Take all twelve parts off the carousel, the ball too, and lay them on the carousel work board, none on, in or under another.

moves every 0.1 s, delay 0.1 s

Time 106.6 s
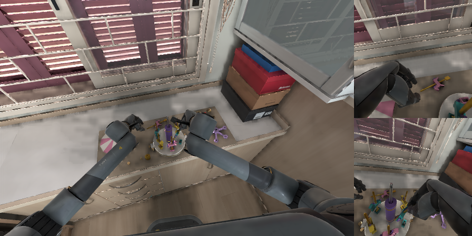C551 R505635347464593509525500597000t517541623i524550624m506553624r487540562e588610266 L449661366542588522547500412022t517473624i525434625m506434624r487460567e410614248

R525499496501511504500
R531500497502514504500
R532504502503516504500e508501478
R530509508503516505500e505501481
R521512515504516507500e496505486
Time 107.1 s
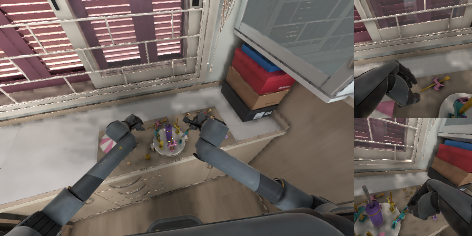C551 R517635347461590520545499589000t517541623i524550624m506553624r487540562e592611256 L449661366542588522547500412022t517473624i525434625m506434624r487460567e410614248

R512514519506515508500
R503513521507514507500
R498514520507514507500
R499517515506513507500
R505522507505510506500 L500499499
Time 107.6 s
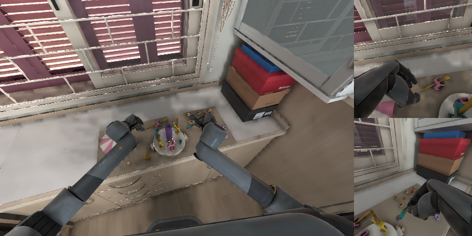C551 R523643359457580542570499572000t517541623i524550624m506553624r487540562e583617251 L449661366542588522547500412022t517473624i525434625m506434624r487460567e410614248

R512522494503505503500e502501485 L502493497500500501500e496499499
R516519484501502501500e511497481 L505486493500499501500e495499498
R518518482t500502499r500501500 L510480489499498501500
R517518483499500499500 L513476486499498502500
R515519485498500498500i500497499 L515471484499498502500
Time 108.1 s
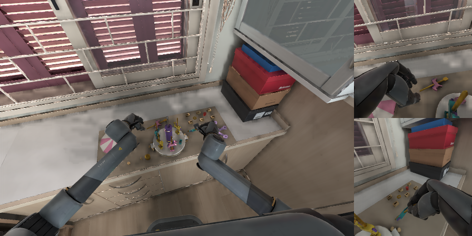C551 R529653355457576548575500567000t517540623i524551625m506553624r487540562e586616244 L451655363540589523549500413022t517473624i525434625m506434624r487460567e409614247

R514522486497500498500 L517468482498497502500
R512524488497500497500 L518469479498497502500
R510523489497500497500e504497495 L520472476498497502500
R509524491496500497500 L521475475498497502500
R507523494496500496500 L521478475498497502500e507503499
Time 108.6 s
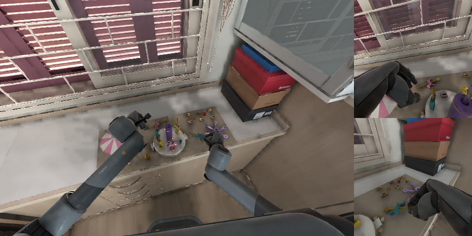C551 R536665348460580544575500567000t517540623i524550624m506553625r487541562e589614237 L460639353535591523553500415022t517473624i525434625m506434624r487460567e411615244

R504519496496500497500 L522486475498497502500e507504499
R501515497497500497500t501503499i500500501m500497498 L521492476499498502500
R500509498t500501500m500499500 L517497480499499502500
R500504499t499500500i500501500m500501500 L512500485499499501500
Rt500495500i501509500m500506500r500500502 L507501492
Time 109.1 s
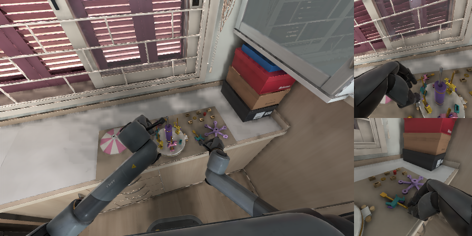C551 R539674345465585540575500567000t516539623i524550625m506554625r487541562e588615238 L471632340531592522557501418022t517473624i525434625m506434624r487460567e415618242

Rt501493500i501512500m500509500
Rt501489500i502517501m500515500r500499503
Rt500492500i501511500m500513500
Rm500511500r500499502
R500500500t500499500
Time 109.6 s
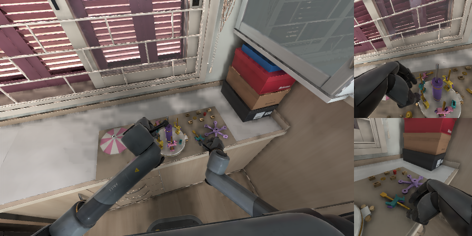C551 R539674345465585540575500567022t516528623i525565625m506568624r487540566e588615238 L472632338531593522558500418022t517473624i525434625m506434624r487460567e417618241

R500498500r500500501 L501501500
R499488501500498500500m500500501 L502507501
R499477502499495500500m500496501 L504513503
R499467505499491499500m500495500e520488509 L505517504
R499461509499487498500m500495500e525484515 L506518503t500497500i500503500m500502500
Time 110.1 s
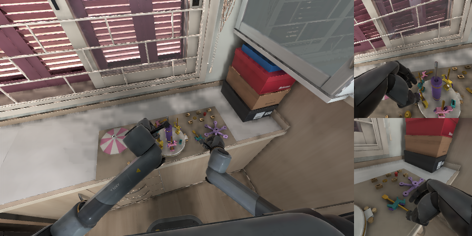C551 R538669345464585538572500569024t516528624i525566625m506571625r487540567e590614238 L473635338531593522558500418022t517473624i525434625m506434624r487460567e417618241

R499465509498488498500e522485515 L505516502t500498500i500502500m500501500
R499473507499491499500e516487512 L504512502t500496499i500502499r500500498
R499485504500494499500e509492507 L502506501t500497500i500503500m500503500r500500499
R499495502500498500500 Lt500497500i500502500m500501500
Lt500498500r500500498
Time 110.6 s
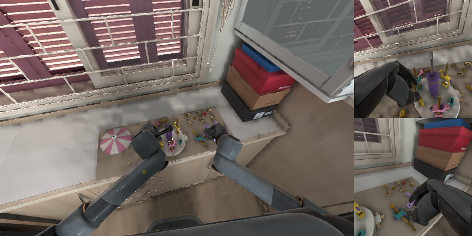C551 R538654349460587530558499581022t516528624i525566625m506566625r487540567e599607244 L476643340531593522558500418016t517469623i525437625m506437624r487460566e418619241

R500500500500500500500 Lt500497500i500503500m500503500r500500501
Lt500496500i500505500m500504500
Lm500504500
Lt500496500i499505500m500504500
Lt500496500i499505500m500504500
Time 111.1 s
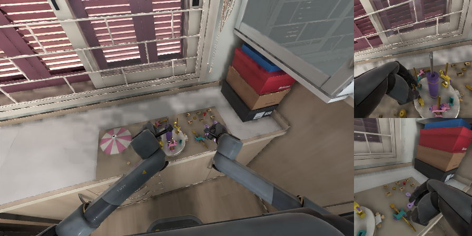C551 R538654349460587530558499581022t516528624i525566625m506566625r487540567e599607244 L476643340531593522558500418007t517465623i524442625m506441624r487460567e418619241

Lt500496500i499505500m500504500
Lt500496500i500504500m500505500
Lt500496500m500505500
Lt500498499i500502499m500500499
Lt500497499i500502499r500500498
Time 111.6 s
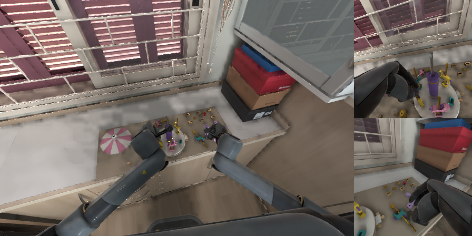C551 R538654349460587530558499581022t516528624i525566625m506566625r487540567e599607244 L476643340531593522558500418000t517461624i524447625m506446625r487460567e418619241

Lr500500497
L500497500t500497499i500502500m500502500
L500494500r500499498
L500491500
L500489499
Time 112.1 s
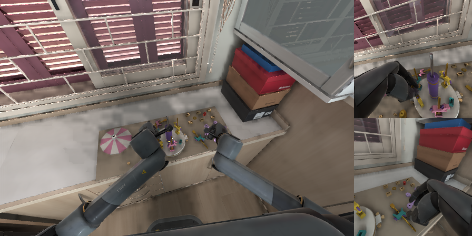C551 R538654349460587530558499581022t516528624i525566625m506566625r487540567e599607244 L476641340531593522558500418000t517461624i524448625m506445625r487460564e419619241

L500486499
L500485500
L500490500
Lt500497499i500502499r500500499
hold
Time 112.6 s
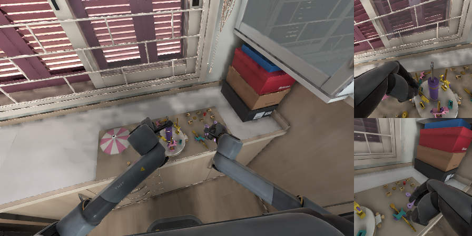C551 R538654349460587530558499581022t516528624i525566625m506566625r487540567e599607244 L476635339531593522558500418000t517460623i524449625m506446625r487459563e419619243

hold
L491500495500503499500
L480501488501506498500e475493481
L469502482502510497500
L462503478502513497500
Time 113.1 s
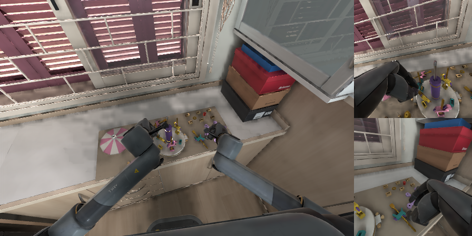C551 R537654349459587529558500581022t516528624i525566625m506566625r487540567e599607244 L471635337533592521554500416000t517459623i524450624m506445625r487459562e414618238

L457504477502515496500
L456504478502515495500
R498497501500498500500 L456507478502511493500
R495494502500496499500 L456511477503508491500e468455457
R491490504500493499500 L457514478503508489500e471451465
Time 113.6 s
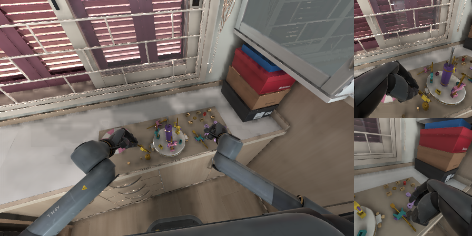C551 R537653349459587529557499582022t516528624i525566625m506566625r487540567e600607245 L450637325545588515532500405000t517459623i524450624m506445625r487459562e392602215

R489487505499491498500 L457516480503507489500e473449478
R488484506499489498500 L458519483503506490500
R487483507499488498500 L460521486502505492500
R485482508499487498500 L465519491
R485482509499487498500 L470517495
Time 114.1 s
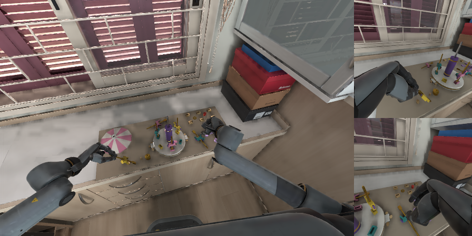C551 R530645352458588520540499592022t516528624i525566625m506566625r487540567e604602255 L425648314563577512519500402000t517459623i524450624m506445625r487459562e376571208

R483482509500487498500 L474517495
R482483509500487498500 L476519494
R481486509499487498500e501487526 L479520495499500502500
R480487510499487498500 L481521497499500504500
R480488511500487498500 L484524497499500505500
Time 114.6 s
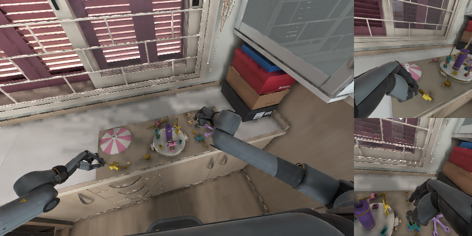C551 R521637356458590509518498598022t516528624i525566625m506566625r487540567e604597265 L413657311562577512519500402000t517459623i524450624m506445625r487459562e373565214

R480489510500487498500 L486526498499500505500
R478491511499487498500 L488525499499500505500
R477494511499487498500 L491523500499500505500
R479497510500489498500 L494520500499499505500
R481499508500490499500 L496517500499500504500t501498500
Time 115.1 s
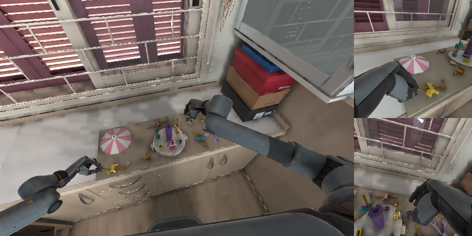C551 R509632362461592497491499600022t516528624i525566625m506566625r487540567e599593281 L405671310554583510519500402000t516460623i524450624m506443626r487459562e375574215

R486499506500493499500 L497510499500500502500t500499500m500501499
R491500504500495499500 L499503500t500499500i500500499m500499500
R496500502 Lt500500499i500499500m500497501
Lt501502499i500498500m500496501
Lt501503500i500497500m500495501
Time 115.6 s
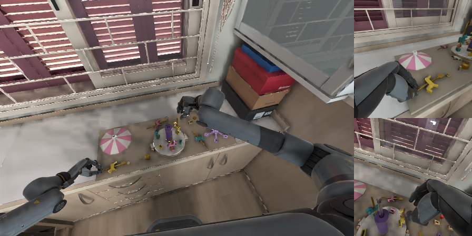C551 R503632364463593493481500598022t516528624i525566625m506566625r487540567e596592286 L404675311552585511519501402000t516461623i524449624m506445625r487459562e375576216

Lt501506500i501493500m500492501r500500501
Lt500511501i501487501m500486501r500501502
Lt500508501m500485501r500501503
Li501492500m500487501r500500503
L500501500t500502500m500491501
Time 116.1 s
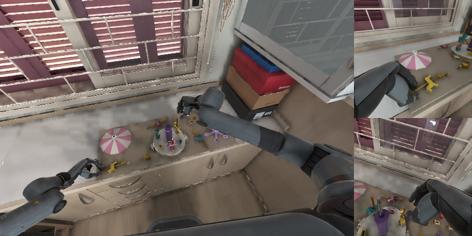C551 R503632364463593493481499598022t516528624i525566625m506566625r487540567e596592286 L404675310552585511519501402020t516471624i525436625m506434624r487460565e375576216

R499502500 L500498500r500500502
R496509499 L502488501499499501500
R493515498 L507478505499499502500m500501501
R493518498 L516474512499498503500m500506500
R494517499t500503500i500496500m500496500 L522473518500497504500
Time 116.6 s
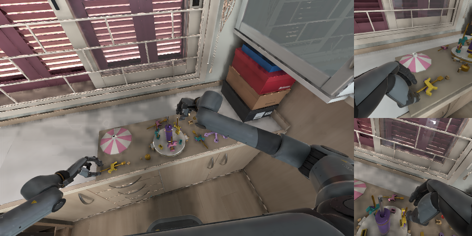C551 R502636364463593493481500598022t516528624i525566625m506566625r487540567e595594285 L405670311551586510520500402025t516472624i525434624m506427625r487460567e376575212

R495514499i500498499m500498499 L520478518500497504500m500504500
R497511499t501500500i500499500m500499500 L514486514499498503500m500502500
R498506499t501500500i500499500m500499500 L507494507
Rt500502499i500498500m500498500r500500499 L502498502
Rt500503500r500501500
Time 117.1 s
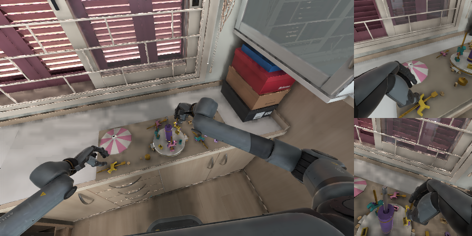C551 R499643363463593493481500598018t517529623i525564625m506563625r487540567e592597284 L413661318545589511524500403022t516472624i525434624m506434625r487460567e381584208

Rt500503500r500500499
R500500500t500499500i500501500r500500501
Rt500503500i500496500m500495500
Rt500504500
Rt500504500m500495500
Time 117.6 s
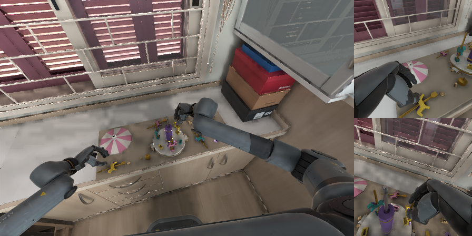C551 R499643363463593493481500598011t517532623i525561624m506560624r487540567e592597284 L414660319545588511524500403022t516472624i525434624m506434625r487460567e380584208

Rt500504500i500496500m500495500
Rt500503500i500496500m500495500
Rt500503500i500496500m500495500
Rt500504500i500495500
Rt499500500i500499500m500499500
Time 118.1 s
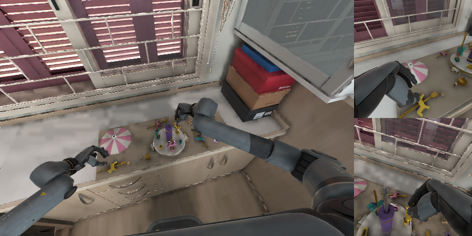C551 R499643363463593493481500598000t517537624i524555625m506553625r487540567e592597284 L414660319545588511524500403022t516472624i525434624m506434625r487460567e380584208

Rt500503499m500499499r500500498
Rr500500497
R500499500t501505499i500498499m500497499
R500496500t500504499r500500497
R500493500e503494504
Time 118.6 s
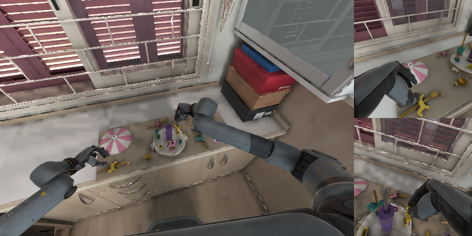C551 R499642363463593493481500598000t517538624i524554624m506552625r487540564e592597284 L414660319545588511524500403022t516472624i525434624m506434625r487460567e380584208

R501491500e504493504
R500488500
R500485501
R501486501
hold
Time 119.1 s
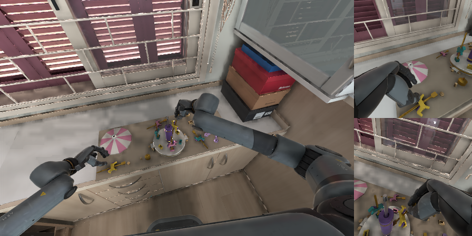C551 R500636364463593494481499598000t517539623i524554624m506550624r487540563e594594286 L414660319545588511524500403022t516472624i525434624m506434625r487460567e381584208

R500498500
hold
hold
R505500504499503501500
R510500509499507503500
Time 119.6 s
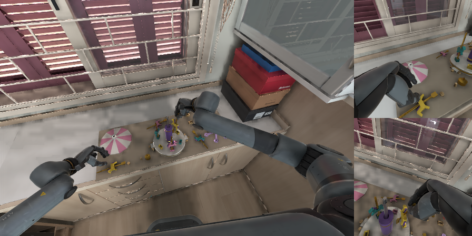C551 R500635364462592494483500599000t517540623i524554624m506550624r487540563e594594286 L414660319545588511524500403022t516472624i525434624m506434625r487460567e381584208

R515501514500512504500
R516503519500515505500
R512504523500517505500
R506506525501518505500
R498507523502518506500
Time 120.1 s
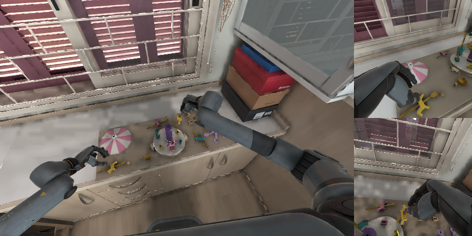C551 R506637376454589505511500599000t517540623i524554624m506550624r487540563e590599284 L413660319545588511524500403022t516472624i525434624m506434625r487460567e380584208

R493509518503517506500 L500500500
R489509515503517506500 L504497503
R487509512503517507500 L509492506500501500500
R485509511503517507500e470515498 L515488510500502501500
R485509511503517506500e470512499 L520484513500503502500
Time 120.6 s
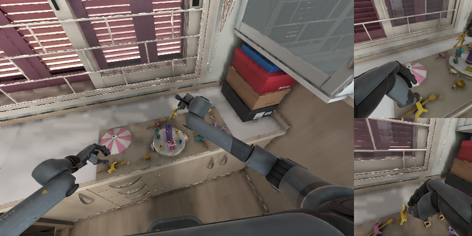C551 R501641385448582525542499591000t517540623i524554624m506550624r487540563e575609282 L417657321545589510522500403022t516472624i525434624m506434625r487460567e381585210

R485511510503517506500e469512498 L524481515500503502500
R488515505503516506500e472511495 L526479517500503501500
R500519496502510504500 L528478518500503501500
R513521487 L528479518500504502500
R519521484 L529479519500504502500
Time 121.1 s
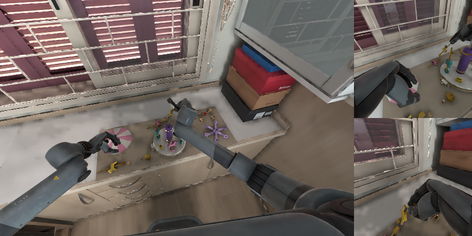C551 R499650385449577539561500580000t517540623i524554624m506550624r487540563e567614278 L432646330543590508516501401022t516472624i525434624m506434625r487460567e382589219

R519520485500500499500 L530480519500504501500
R519521487499500498500 L529480519500504501500
R517522488498500498500 L528481520499503502500
R515523490497500497500 L528483521499503502500e506506534
R514525492497500496500 L529485522500504501500
